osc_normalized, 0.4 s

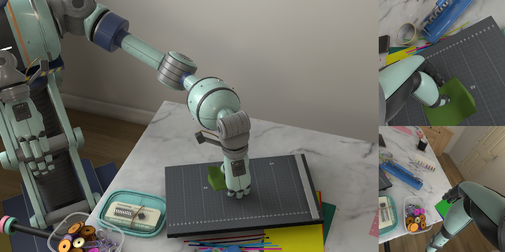R 514 12 1047, 0 0 -100, 100 0 0, 96, tips 15 -12 123, 21 106 124, 4 106 125, -13 107 122. L 621 431 824, -51 8 -85, -84 13 52, 19, tips 15 -30 125, 21 -63 126, 4 -64 126, -13 -64 122. Camera 1459 49 1891, -69 24 -68, 39 92 -8

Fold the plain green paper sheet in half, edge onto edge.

[0.000, 0.000, 0.000, 0.000, 0.000, 0.000, -1.00, 0.000, 0.000, 0.000, 0.000, 0.000, 0.000, 0.000, 0.000, 0.000, 0.000, 0.000, 0.000, 0.029, -0.003, -0.006, -0.034, -0.266, -0.008, 0.45, -0.002, 0.010, 0.000, 0.000, -0.012, -0.001, -0.003, -0.013, -0.002, -0.001, -0.015, 0.000]
